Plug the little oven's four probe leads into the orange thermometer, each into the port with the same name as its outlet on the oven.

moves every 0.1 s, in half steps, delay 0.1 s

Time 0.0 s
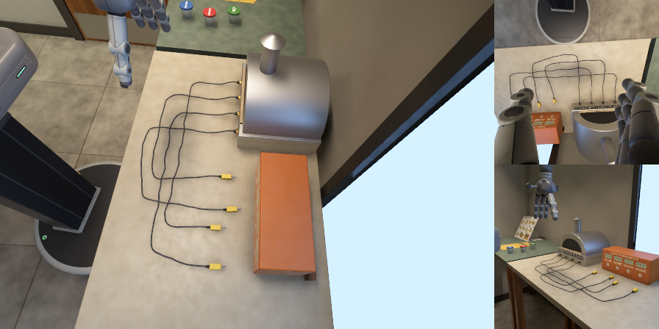C563 R450602371499600498515503599152t500408676i530590678m500590678r470590678e367486348

hold
Ri500503499r500503499
Ri500513494r500513494
Ri500520490r500520490
Ri500528483r500528483
Ri500522485r500522485
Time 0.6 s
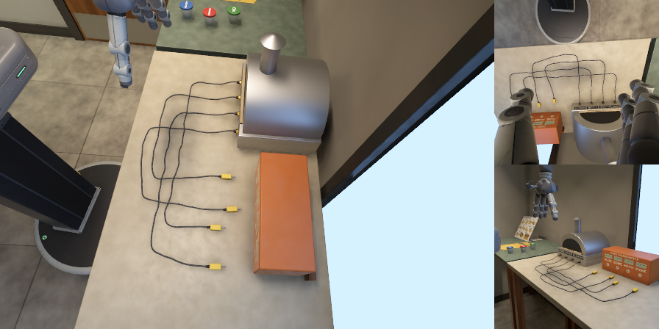C563 R450602371499600498515503599152t500408676i530606671m500590678r470606671e367486348

Ri500512491r500512491
Ri500506495r500506495
Ri500503497r500503497
hold
Ri500502498r500502498
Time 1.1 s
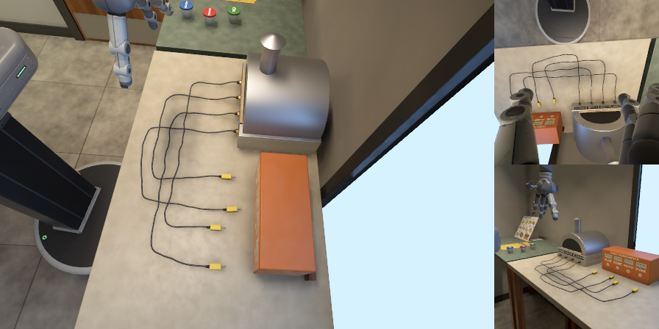C563 R450602371499600498515503599152t500407676i530623659m500590678r470623659e367486348

Ri500504496r500504496
Ri500504496r500504496
hold
Ri500504496r500504496
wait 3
R501500499t500501500i500503497m500499500r500503497
R506508492500498497500t500509500m500491500
R511514482t500512500m500488500
R513518475500498494500t500511499m500489499
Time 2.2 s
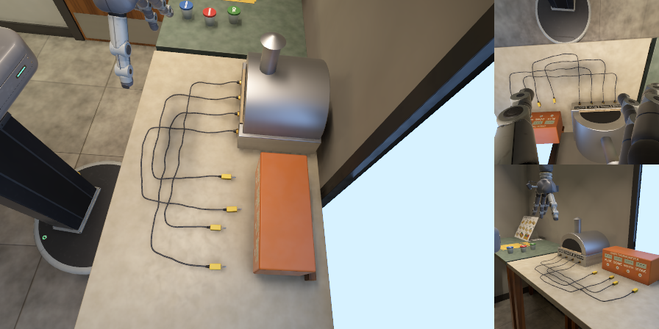C563 R451603370500600498515502599152t500410676i530621660m500587679r470621660e367486348

R516522472500496494500t500509499m500490499
R517524468500496494500t500507500m500489500
R520526466499496493500t500507500m500488500
R522526464500494492500t500507500m500488500
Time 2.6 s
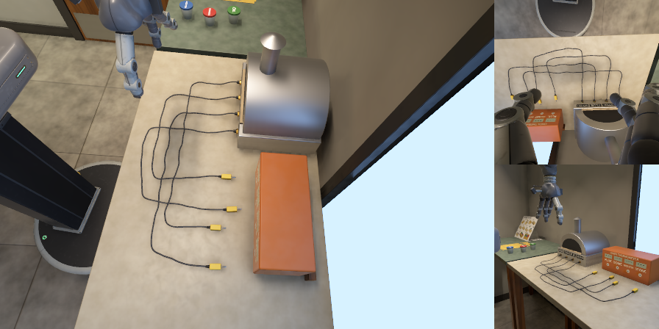C563 R454608364503600498512502599125t500423676i530621660m500572678r470621660e369487349

R520524463500494492500t500507500m500488500
R520528460499496490500t500507499m500488500
R522532459499496490500t500508499m500488500
R525532456500494492500t500509500m500488500
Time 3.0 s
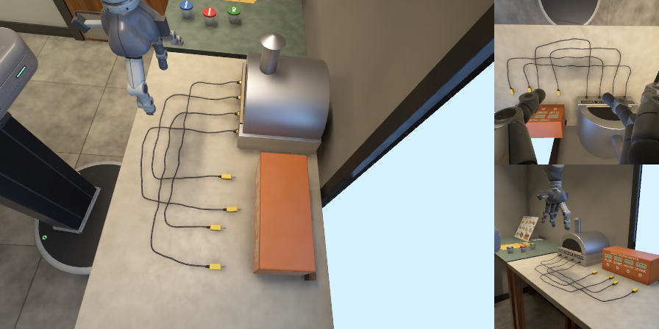C563 R459614356510600498508501600103t500431676i530621660m500557678r470621660e373488349

R526530455499494490500t500509500m500488500
R526532452501494489500t500510500m500488500
R525534453501494489500t500510500m500488500
R528536453499494490500t500510500m500488500
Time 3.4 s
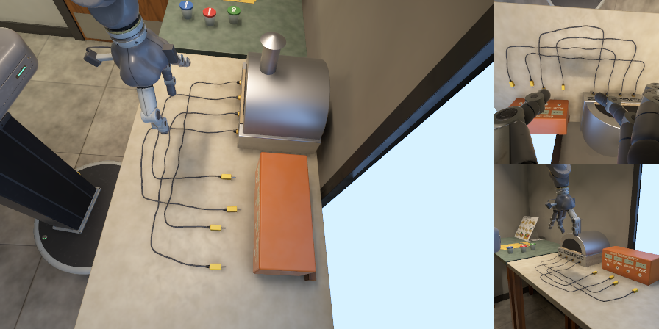C563 R465621346516599499504501600079t500441676i530621660m500543678r470621660e379489348

R531536453499494490500t500510500m500488500
R531536453501494489500t500512500m500495500
R528536453501494489500t500512500m500495500
R525536453501494489500t500512500m500497500
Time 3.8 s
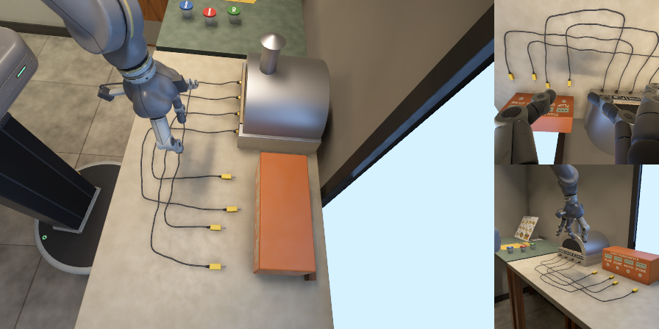C563 R472629336523597500499500600054t500452676i530621660m500530678r470621660e388492345

R525534453501494489500t500512500
R525532453499494490500t500512500
R522530453499494490500t500506498i500503498m500489497r500503498
R524530454501494489500t500503500i500504497m500499500r500504497
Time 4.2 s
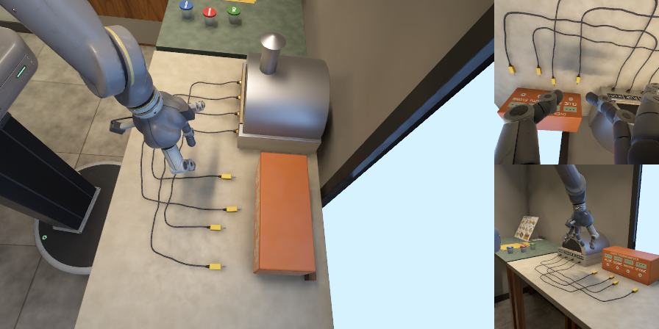C563 R478637325530595501494501600038t500466676i530621660m500527678r470621660e396496337

R525532456502494490500t500505499i500503497m500495499r500503497
R523532457500494492500t500512497i500498502m500487495r500498502
R522528461500494492500t500501500i500501499m500501500r500501499
R520526466500496492500t500499501i500503497m500507502r500503497
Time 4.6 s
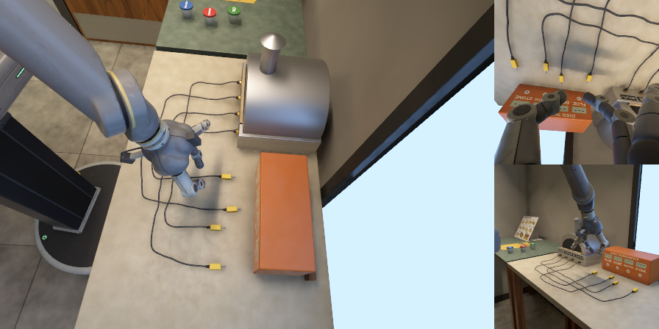C563 R484645315536593503490501599023t500472675i530622659m500519676r470622659e402501324

R520526466500496492500i500503497r500503497
R519524467500496492500e501530426
R517520471500496492500
R515516475499496493500
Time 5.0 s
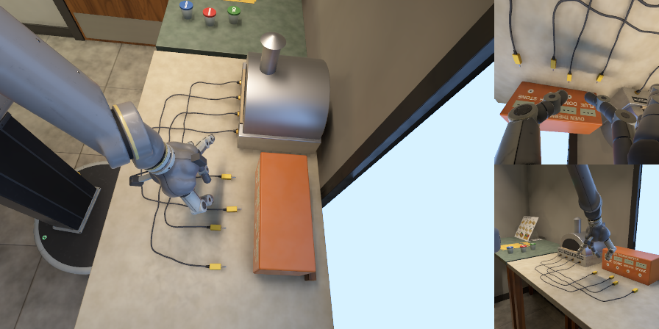C563 R488650308541591504487502599030t500472676i530624657m500525678r470624657e404507310

R512516481500496494500m500501500
R506510492
hold
hold
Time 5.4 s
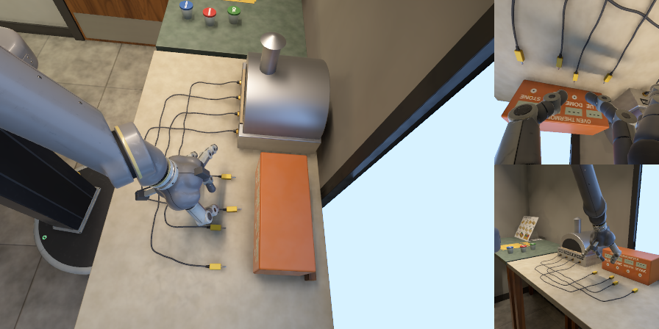C563 R491654303545589505484502599031t500472676i530625657m500526678r470625657e404511301

hold
R506506500
R510512502
R513518502
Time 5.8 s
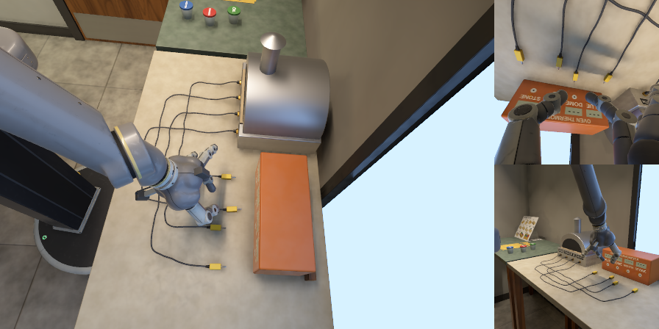C563 R491654303545589505484502599031t500472676i530625657m500526678r470625657e405512301

R513520502
R514520501
R516522499
R515524502
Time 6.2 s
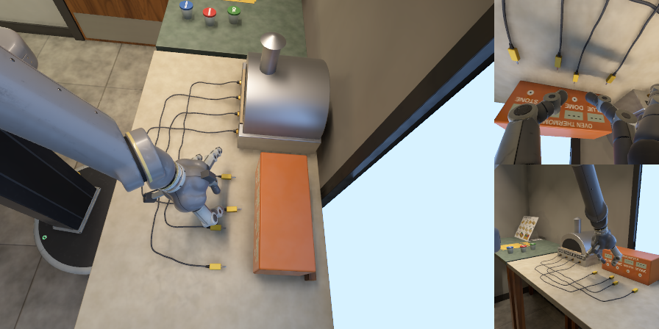C563 R494658304545589505484502599031t500472676i530625657m500526678r470625657e408515300

R517524504
R515526505
R512528505
R511526503
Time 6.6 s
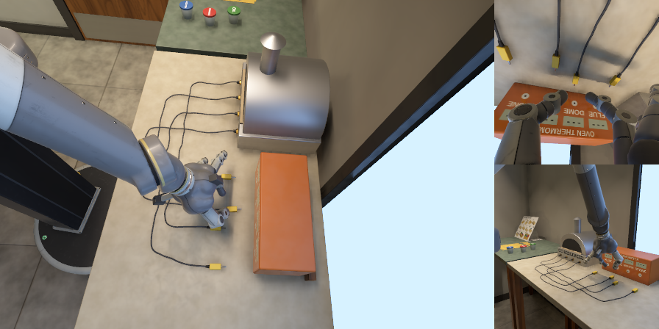C563 R498664305545589506484502599031t500472676i530625657m500526678r470625657e413520299

R510526502
R510526502
R510528502
R508526500500498500500
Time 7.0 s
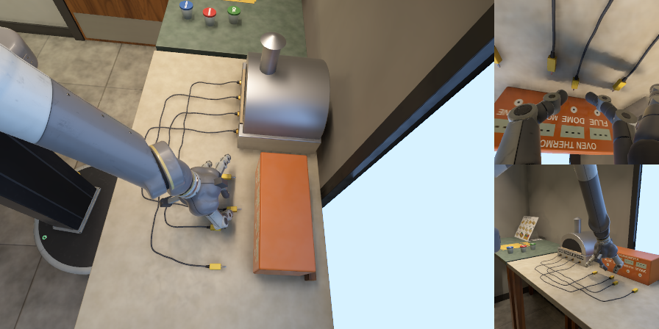C563 R500670305545589505484502599031t500472676i530625657m500526678r470625657e417526297

R507524499
R507522499
R504522502
R503518500
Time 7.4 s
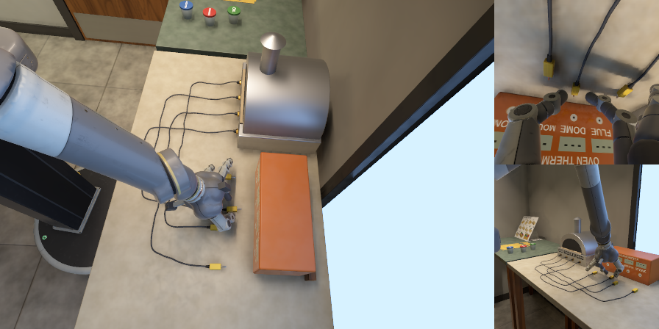C563 R502676305544589506483502599031t500472676i530625657m500526678r470625657e420531296

R500514500
R500508500
hold
hold
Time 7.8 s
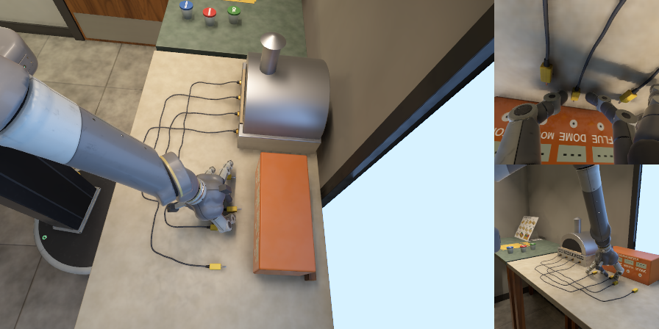C563 R502679305545589506483502599031t500472676i530625657m500526678r470625657e421533295

R500502497t500504500m500495500
hold
R499500496t500504500
Rt500504500m500495500
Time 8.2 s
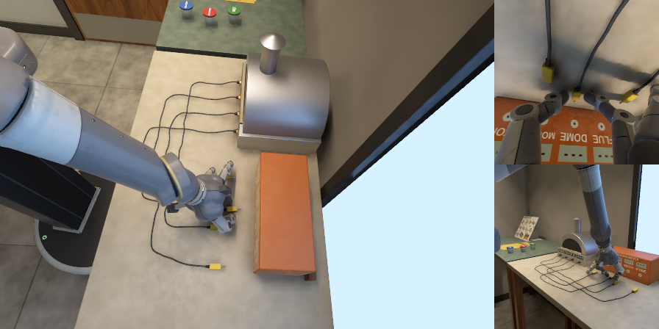C563 R502679305545589505483502599025t500474676i530625657m500523678r470625657e421533294

R499500499t500504500m500495500
Rt500504500m500495500
Rt500504500m500495500
Rt500504500m500495500
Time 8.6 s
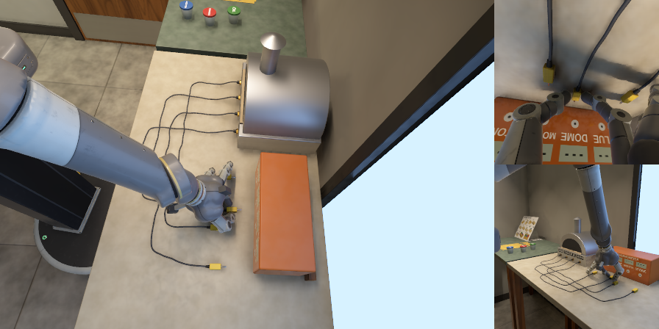C563 R502679304545589506483502599016t500478676i530625657m500517678r470625657e421533294

Rt500504500m500495500
Rt500499500m500499500
Rt500508497i500497503m500487494r500497503
Rt500516493i500493506m500474487r500493506
R501500499t500523489m500467481
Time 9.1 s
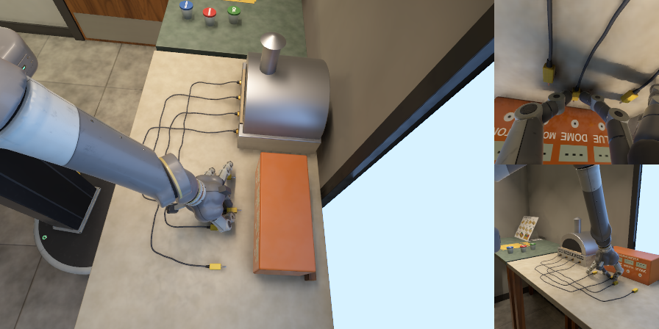C563 R502678304545589506483502599011t500480676i530624657m500514678r470624657e421533294

R503496500t500521491i500492506m500472485r500492506
R501492501t500515494i500492506m500479490r500492506
R499490501t500508497i500492506m500488495r500492506
R501490499i500492505m500492497r500492505
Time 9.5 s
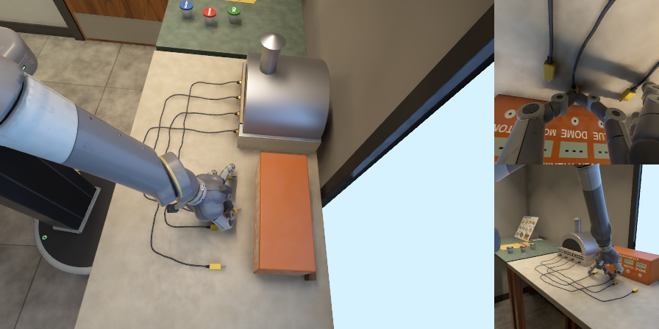C563 R502677304545589506483502599000t500487673i530615665m500505674r470615665e420532295

R501486499t500506498i500492505m500489496r500492505
R500484503t500499503i500515489m500503504r500515488
R500482503m500502504
R500480503t500501502m500500503
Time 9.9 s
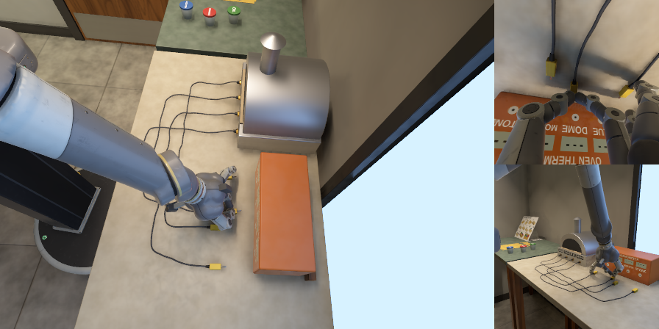C563 R502675304545589506483502599000t500486674i530610668m500506675r470610668e419530296

R497482503t500504501m500499501
R497484503t500505500
R498486504t500502499m500497498
R500486506t500510495i500499501m500484492r500496504
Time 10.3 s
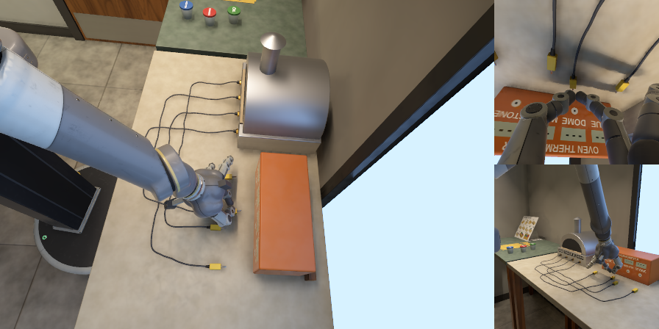C563 R502670305545589506483502599000t500487677i530623658m500508679r470625657e418527297

R500488506t500518491i500495504m500472484r500493506
R500490503t500523488i500491507m500465479r500493506
R500494500i500492507m500466479r500492506
Ri500492506r500492506
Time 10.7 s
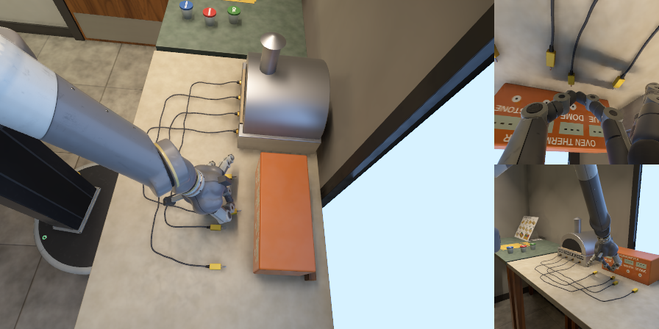C563 R502668306545589506483502599000t500489675i530618662m500506678r470619662e417524299

Ri500492505m500467479r500492506
Ri500492505r500492505
Ri500494504m500467480r500493504
R499504499500500497500t500513493i500502499m500478487r500501500
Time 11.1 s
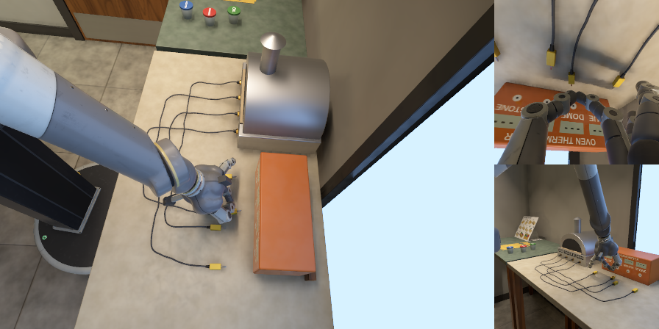C563 R502668306545589506483502599000t500489675i530608669m500506677r470610668e417524299

R499508496500500494500t500497498i500512492m500500496r500512492
R498512491502500493500t500486500i500514490m500516500r500514489
R498514491503502492500t500486501i500511491m500518501r500508493
R498518491503502492500i500507494r500505496
